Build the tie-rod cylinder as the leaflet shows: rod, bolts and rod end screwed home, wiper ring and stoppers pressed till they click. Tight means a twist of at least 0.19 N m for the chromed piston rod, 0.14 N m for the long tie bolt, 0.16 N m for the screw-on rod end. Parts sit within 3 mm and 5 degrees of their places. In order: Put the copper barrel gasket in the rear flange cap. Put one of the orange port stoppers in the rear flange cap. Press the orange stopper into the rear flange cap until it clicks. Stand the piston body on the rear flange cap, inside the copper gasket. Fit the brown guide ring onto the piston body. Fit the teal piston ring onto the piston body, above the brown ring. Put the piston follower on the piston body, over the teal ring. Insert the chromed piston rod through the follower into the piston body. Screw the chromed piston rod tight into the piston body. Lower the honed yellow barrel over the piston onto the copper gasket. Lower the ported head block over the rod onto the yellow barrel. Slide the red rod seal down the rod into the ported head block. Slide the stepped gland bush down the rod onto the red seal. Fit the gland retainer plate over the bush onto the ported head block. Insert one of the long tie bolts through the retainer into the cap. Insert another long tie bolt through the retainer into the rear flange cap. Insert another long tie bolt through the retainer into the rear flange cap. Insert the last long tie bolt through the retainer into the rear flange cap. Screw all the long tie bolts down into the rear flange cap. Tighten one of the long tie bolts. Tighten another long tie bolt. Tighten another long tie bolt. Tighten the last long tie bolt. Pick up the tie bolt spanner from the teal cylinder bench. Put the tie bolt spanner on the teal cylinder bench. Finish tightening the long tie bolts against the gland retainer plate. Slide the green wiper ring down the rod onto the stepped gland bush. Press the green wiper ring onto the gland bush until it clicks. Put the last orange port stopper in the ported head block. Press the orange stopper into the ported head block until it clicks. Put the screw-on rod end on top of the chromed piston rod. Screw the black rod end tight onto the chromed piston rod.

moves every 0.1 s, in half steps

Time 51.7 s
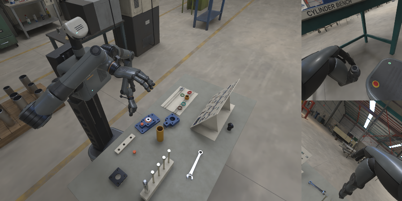C545 R479628398545586478578450462096t517487622i529606623m506607625r482607621e377623357 L430815521478592469438511577011t516474623i525437625m506455564r486458557e437689582

L533474492504478532500e531472504
L531468490504480532500e533466504
L532460486506482531500
L535452483506486533500
L539442480507490535500
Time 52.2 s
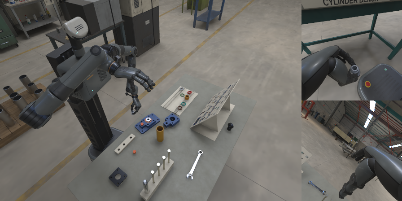C545 R479628398545586478578450462096t517487622i529606623m506607625r482607621e377623357 L439804518455583466424484563011t516474623i525437625m506455564r486458557e445680584

L541430478509494535500
L538422474510498533500e571430478
L528428476511504524500
R502500498 L523438481509508517500
L518444486509510515500
